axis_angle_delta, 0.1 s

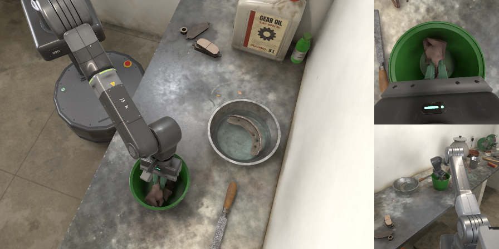R 822 86 814, 27 -28 -92, -71 -70 0, 7. Camera 1070 88 1738, -39 16 -91, 43 90 -3

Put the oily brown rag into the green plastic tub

position: 0.2 -0.2 -2.5; rotation: 0.50 -0.85 0.18 0.1; gripper: 0.7
